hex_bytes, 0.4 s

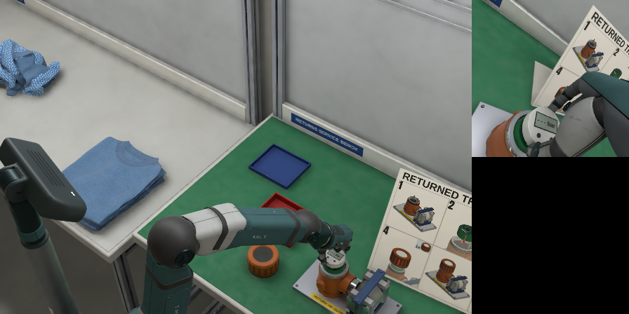R 182 1418 1059, -1 100 0, 85 1 52, 33, tips 15 14 125, 15 78 125, 6 45 63. Base. Camera 1570, -3 71 71, 100 5 0

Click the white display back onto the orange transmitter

7F28028777FF7FF81ED148007F380080480E800800800800800800800
